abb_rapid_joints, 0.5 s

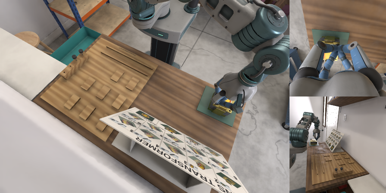R joints -4 -65 51 56 -1 73 -163, 408 487 110, 0 0 -100, -60 -80 0, 2, tips 0 -11 154, 10 0 154, 0 10 155, -10 0 154. Torso joints 591. Base. Camera 758 335 617, -37 -21 -91, -51 86 1
MoveAbsJ [-3.9,-65.0,50.7,56.5,-0.5,73.0,-163.4], vmax, fine, tool0;
g_MoveTo 1.8;
Set_thumb [0.0,-10.9,154.3];
Set_index [9.5,0.0,154.2];
Set_middle [0.0,9.9,154.7];
Set_ring [-9.6,0.0,153.9];
Set_torso [591.3];
Set_base [0.0,0.0,0.0];

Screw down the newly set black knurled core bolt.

MoveAbsJ [-5.0,-63.7,50.7,58.5,-0.7,71.0,-136.4], vmax, fine, tool0;
g_MoveTo 0.0;
Set_thumb [0.0,-10.2,153.8];
Set_index [5.8,0.0,151.6];
Set_middle [0.0,5.2,151.9];
Set_ring [-6.3,0.0,151.5];
Set_base [-0.1,0.0,0.0];
